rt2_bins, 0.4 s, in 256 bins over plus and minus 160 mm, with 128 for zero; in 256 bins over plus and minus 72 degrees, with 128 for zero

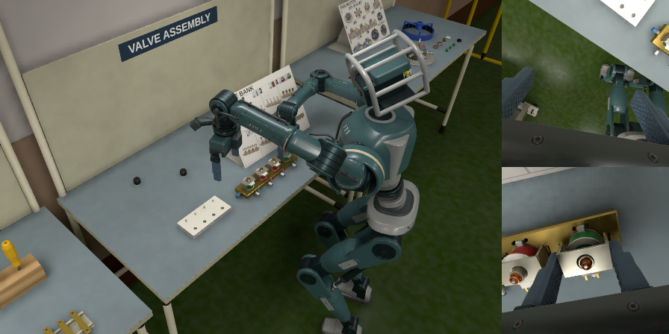R 371 -59 876, -1 0 -100, -34 -94 0, 52. L 395 427 1188, 0 0 -100, 0 -100 0, 110. Base. Camera -59 1302 2039, 30 -69 -66, -92 -40 0

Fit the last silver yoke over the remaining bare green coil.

0 128 128 123 128 128 128 145 128 128 128 128 128 128 0 128 128 128
